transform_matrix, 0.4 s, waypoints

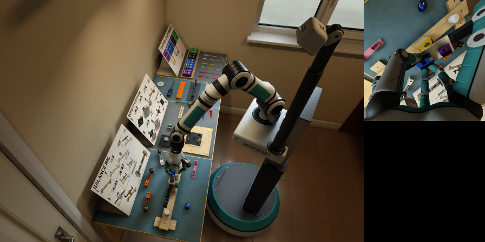R 364 490 155, -10 32 -94, 94 35 2, 22, tips 0 -19 145, 111 -36 130, 10 16 145, -9 16 145, -110 -36 130. Base. Camera -18 1058 1378, 33 -56 -76, -86 -52 1
matrix: -0.332 0.938 -0.099 0.364 0.883 0.346 0.318 0.490 0.333 0.018 -0.943 0.155; gripper: 0.022; thumb: 0.000 -0.019 0.145; index: 0.111 -0.036 0.130; middle: 0.010 0.016 0.145; ring: -0.009 0.016 0.145; little: -0.110 -0.036 0.130
base: 0.000 0.000 0.000

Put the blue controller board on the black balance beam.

matrix: -0.331 0.938 -0.098 0.362 0.883 0.345 0.318 0.492 0.332 0.019 -0.943 0.146; gripper: 0.007; thumb: 0.000 0.006 0.128; index: 0.112 -0.037 0.129; middle: -0.001 -0.003 0.131; ring: 0.001 -0.003 0.132; little: -0.111 -0.036 0.129
